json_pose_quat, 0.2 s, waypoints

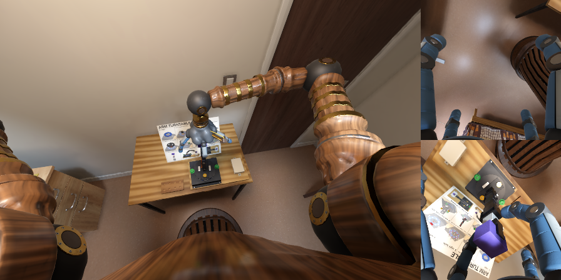R 467 -17 384, -1 0 -100, -5 100 0, 195, tips 0 -138 164, 37 0 179, 0 111 179, -38 0 179. L 1 673 420, 0 -1 -100, 95 -32 1, 195, tips 0 110 179, 110 0 179, 0 -110 179, -110 0 179. Base. Camera 106 -6 990, 54 -7 -84, -13 -99 0
{"right": {"position": [0.467, -0.017, 0.384], "rotation": [0.004, 0.027, -1.000, 0.000], "gripper": 0.195, "thumb": [0.000, -0.138, 0.164], "index": [0.037, 0.000, 0.179], "middle": [0.000, 0.111, 0.179], "ring": [-0.038, 0.000, 0.179]}, "left": {"position": [0.001, 0.673, 0.420], "rotation": [0.004, 0.813, 0.582, -0.001], "gripper": 0.195, "thumb": [0.000, 0.110, 0.179], "index": [0.110, 0.000, 0.179], "middle": [0.000, -0.110, 0.179], "ring": [-0.110, 0.000, 0.179]}, "base": [0.000, 0.000, 0.000]}

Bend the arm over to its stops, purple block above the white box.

{"right": {"position": [0.467, -0.018, 0.373], "rotation": [0.002, 0.029, -1.000, -0.001], "thumb": [0.000, -0.151, 0.152], "middle": [0.000, 0.125, 0.172]}, "left": {"position": [0.000, 0.673, 0.421], "rotation": [0.004, 0.813, 0.582, 0.000]}, "base": [0.001, 0.000, 0.000]}
